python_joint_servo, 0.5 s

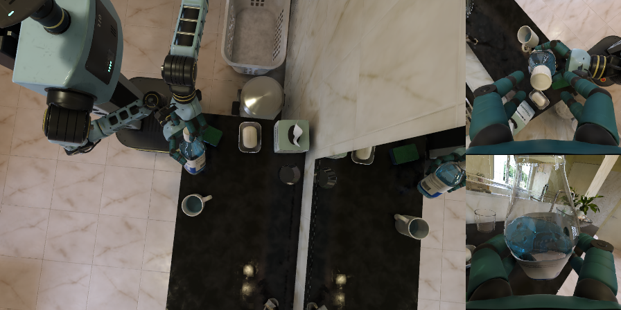R joints -29 7 -31 127 -94 -79 152, 367 -269 196, 65 -76 -6, -71 -63 32, 63, tips 19 -41 131, 19 38 131, -19 39 131, -19 -42 131. L joints 89 -2 -74 90 -93 79 -133, 367 -196 327, 1 -45 -89, -71 63 -32, 58, tips 18 37 131, 19 -37 131, -19 -38 131, -19 37 131. Torso joints 733. Camera 511 -334 1189, -1 8 -100, 99 10 0
right.servo_j([-0.505, 0.128, -0.550, 2.223, -1.647, -1.387, 2.655])
right.gripper.move(0.063)
right.move_thumb(0.019, -0.041, 0.131)
right.move_index(0.019, 0.038, 0.131)
right.move_middle(-0.019, 0.039, 0.131)
right.move_ring(-0.019, -0.042, 0.131)
left.servo_j([1.551, -0.041, -1.297, 1.563, -1.615, 1.381, -2.321])
left.gripper.move(0.058)
left.move_thumb(0.018, 0.037, 0.131)
left.move_index(0.019, -0.037, 0.131)
left.move_middle(-0.019, -0.038, 0.131)
left.move_ring(-0.019, 0.037, 0.131)
torso.move(0.733)

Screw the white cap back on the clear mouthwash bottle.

right.servo_j([-0.373, 0.170, -0.323, 2.213, -1.349, -1.255, 2.576])
right.gripper.move(0.048)
right.move_thumb(0.019, -0.024, 0.129)
right.move_index(0.018, 0.011, 0.125)
right.move_middle(-0.020, 0.012, 0.125)
right.move_ring(-0.020, -0.014, 0.126)
left.servo_j([1.564, 0.207, -1.189, 1.798, -1.510, 1.482, -2.317])
left.move_thumb(0.018, 0.038, 0.131)
